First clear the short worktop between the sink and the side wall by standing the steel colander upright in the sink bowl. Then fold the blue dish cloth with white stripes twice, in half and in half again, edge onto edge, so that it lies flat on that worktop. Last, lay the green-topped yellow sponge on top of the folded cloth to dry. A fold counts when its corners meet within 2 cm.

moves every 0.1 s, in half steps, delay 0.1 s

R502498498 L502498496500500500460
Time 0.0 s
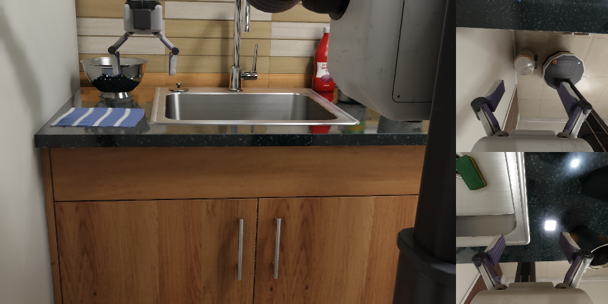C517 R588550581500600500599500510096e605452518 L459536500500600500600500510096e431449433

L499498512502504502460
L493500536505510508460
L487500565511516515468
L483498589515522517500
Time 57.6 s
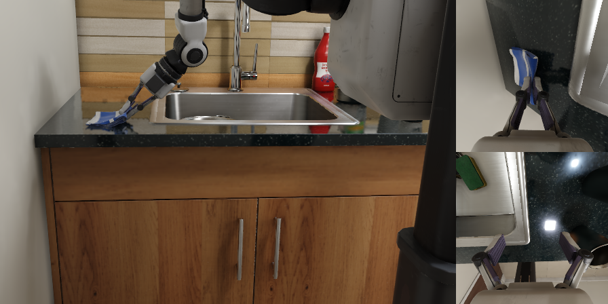C517 R588550581500600500599500510096e605451518 L442567547430571502571571497004e485457509

hold
hold
hold
hold
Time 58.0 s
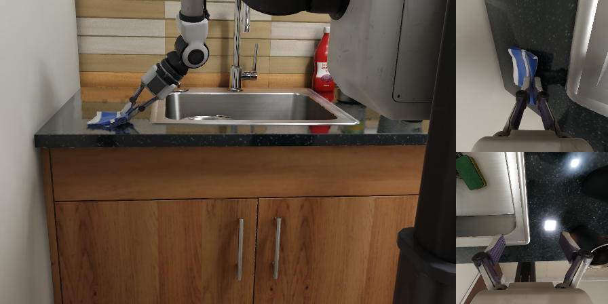C517 R588550581500600500599500510096e605451518 L442567547430571502571570497004e485457509

L502498500
hold
hold
hold
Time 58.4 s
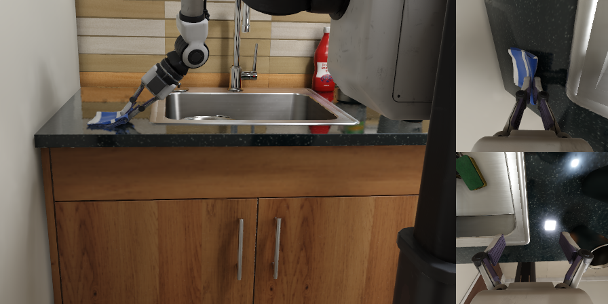C517 R588550581500600500599500510096e605451518 L442567547430571502571570497004e485457509

L502496496500500502512
hold
L502498498
hold
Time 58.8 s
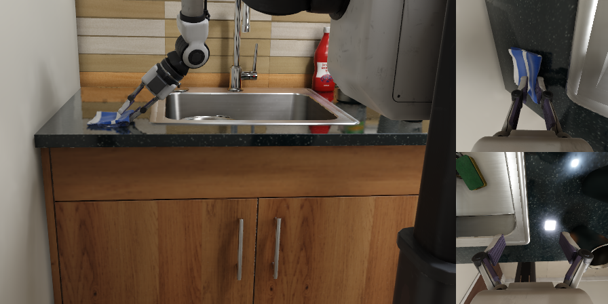C517 R588550581500600500599500510096e605451518 L442567547429571502571571497016e485457509

hold
hold
L510492497
L526484496
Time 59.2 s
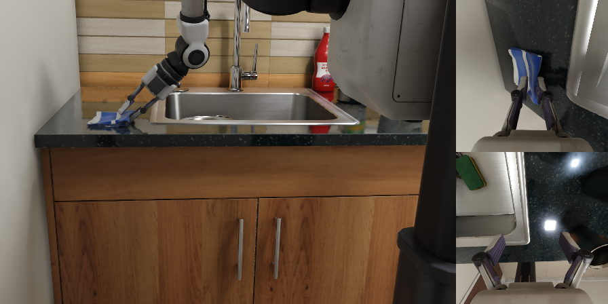C517 R588550581500600500599500510096e605451518 L443566547429571502571571497016e486457509

L541476495500500498500
L546472496500500496500
L556464497501500490500
L571448496500498480500
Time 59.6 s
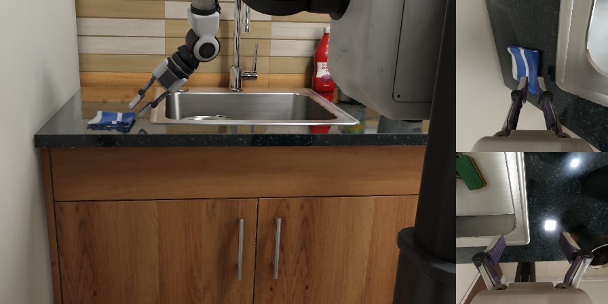C517 R588550581500600500599500510096e605451518 L452561547431573503573569497016e492451509

L575440496498498474500
L567446495500500474500
L546464496499500482500
L522482498
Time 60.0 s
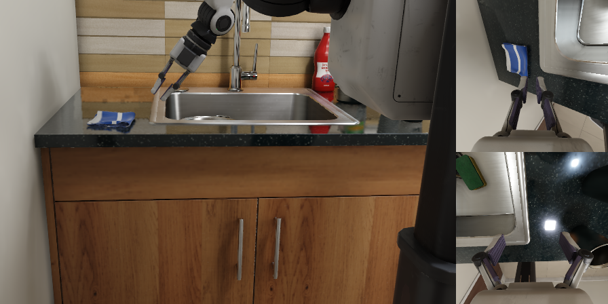C517 R588550581500600500599500510096e605451518 L464551546443582503582557497016e498438504

hold
hold
hold
L523500516504498494540
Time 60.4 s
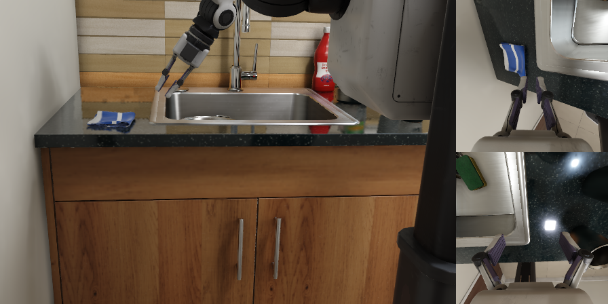C517 R588551581500600500599500510096e605451518 L465551547444583502583556497016e498438504

L545504536509496491540
L564508553513494487540
L575510564517492483540
L581510571520490482522
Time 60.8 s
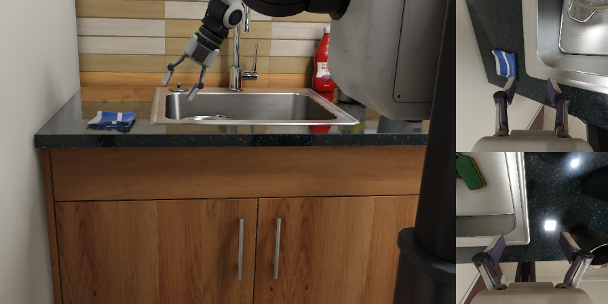C517 R588550581500600500599500510096e605451518 L476553557451587506587549505070e507441507

L581510571520490482500
L581510569518492481500
L581510569518492481500
L581510569520492482500
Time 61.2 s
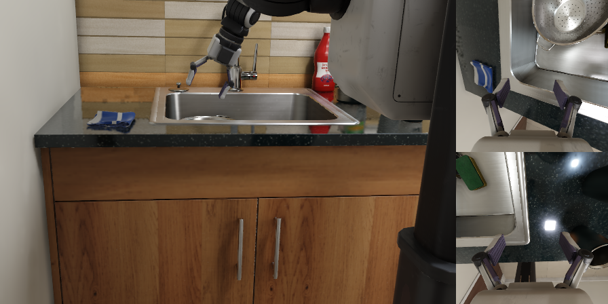C517 R588550581500600500599500510096e605451518 L490555569460591513591538515080e515444509

L581510571520492482500
L581510571520492480500
L581510571520492480500
L581510571520492482500
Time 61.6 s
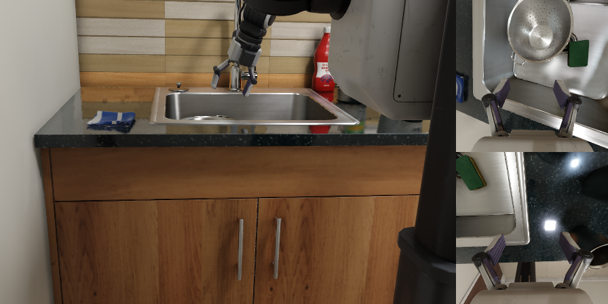C517 R588550581500600500599500510096e605451517 L508558586471593523594522526080e524454513

L579510571520492482500
L579510569520492482500
L577510568520492482500
L566508555515494483500
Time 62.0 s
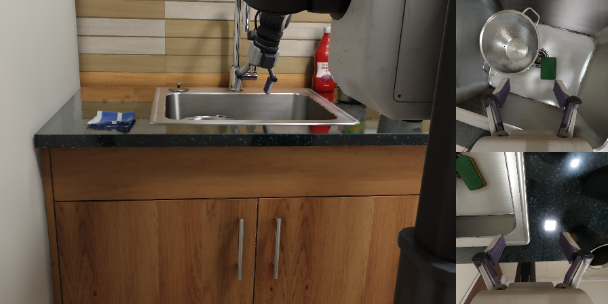C517 R588550581500600500599500510096e605451517 L524560600480592533594508534080e529465516

L551506542513496487500
L528502522509498493500
L511500507
L502496498
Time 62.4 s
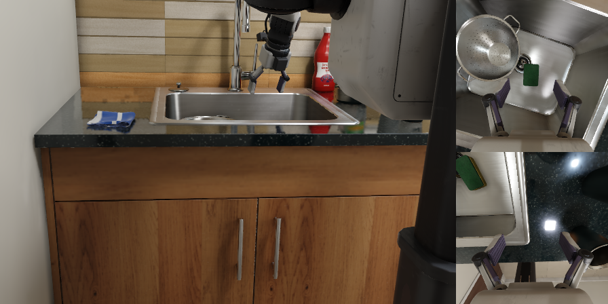C517 R588550581500600500599500510096e605451517 L530561606485591537593501537080e531471517

hold
hold
hold
hold
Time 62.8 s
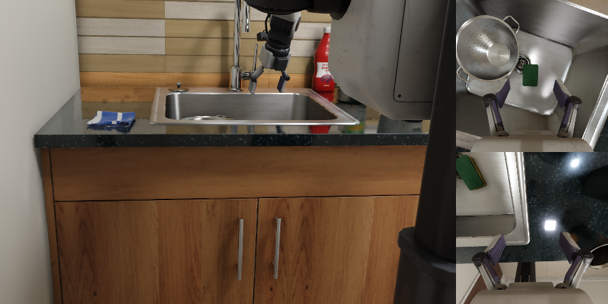C517 R588550581500600500599500510096e605451517 L531561606485591538593500536080e531471517

L498498496
hold
L498498496
hold
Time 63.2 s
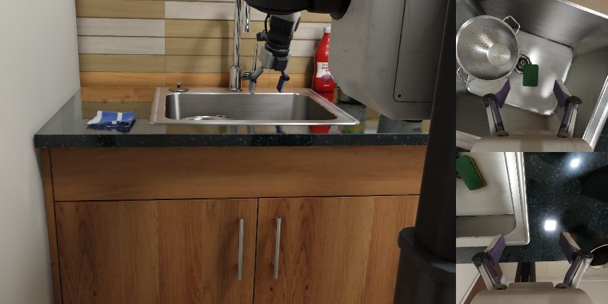C517 R588550581500600500599500510096e605451517 L530561606485591538593500536080e531471517

hold
hold
L500500496
R500496496 L500504496
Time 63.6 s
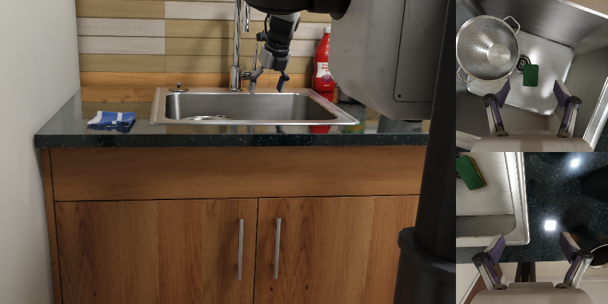C517 R588550581500600500599500510096e605451517 L530561606485591538593500536080e531471517

Re502514502 L500510496e498528504
Re504520500 L500516496e498536502
Re504524498 L500524496e498542502
Re504522498 L500528498e498544504
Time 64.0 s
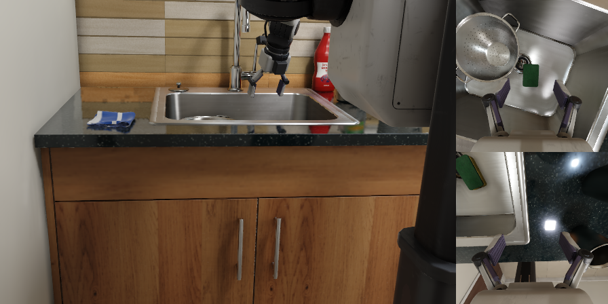C517 R588550581500600500599500510096e605452517 L530564606485591538593500536080e531473517

Re504524498 L500532498e498548504
Re504528496 L500536496e498552504
Re504530494 L500540496e498556502
Re504532494 L500542496e498558502
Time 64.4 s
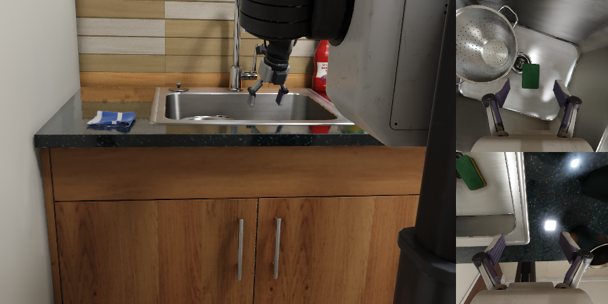C517 R588550581500600500599500510096e605456514 L530573606485591538593500536080e531482517

Re504532496 L500542496e498558502
Re506534496 L500542496e498558504
Re506534496 L500542496e498558502
Re506536496 L500538498e498556502
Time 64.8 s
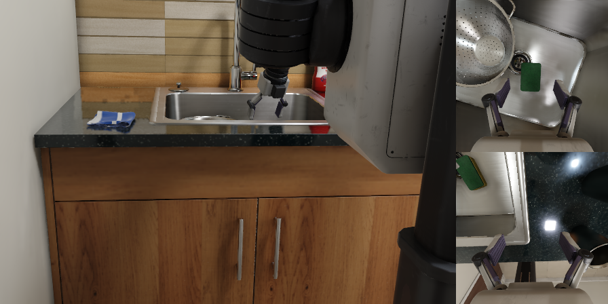C517 R588550581500600500599500510096e605460512 L530582606485591538593500536080e531492517

Re506534498 L500534498e498552502
R500498498e504532500 L500530496e498546502
R500500498e504528502 L500526496e498540502
Re504524504 L500520496e498536502
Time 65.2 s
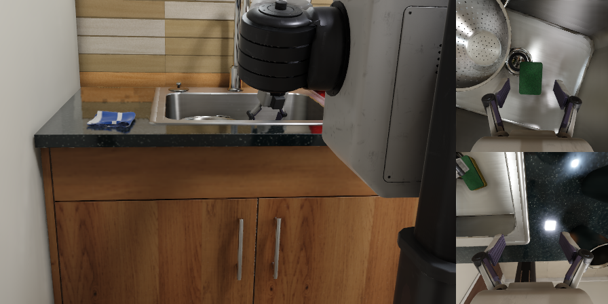C517 R588550581500600500599500510096e606465510 L530589606485591538593500536080e531499517

L500514498e496530502
L500508496
hold
hold
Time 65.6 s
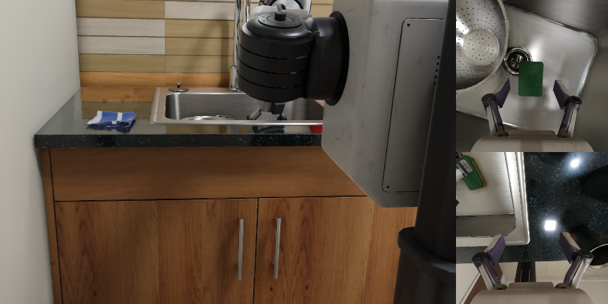C517 R588550581500600500599500510096e606466509 L530591606485591538593500536080e531501517

hold
L500520498
L498540498
L496556498
